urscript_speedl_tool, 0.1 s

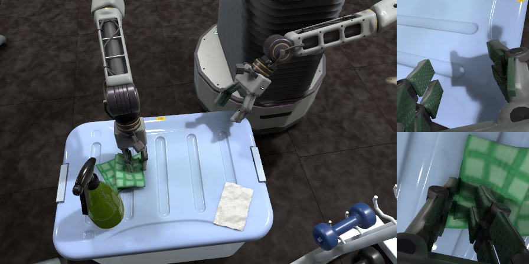R -175 863 508, 4 98 -20, -98 0 -18, 26. L 103 804 664, -58 71 -41, -58 0 82, 70. Camera 1276, 1 81 58, 100 -1 0

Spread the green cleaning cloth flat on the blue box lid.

speedl(in_tool([0.002, 0.017, -0.004, 0.00, 0.00, 0.00]), a=5) # right
rq_move(210) # right
speedl(in_tool([0.000, 0.000, 0.000, 0.00, 0.00, 0.00]), a=5) # left
rq_move(96) # left
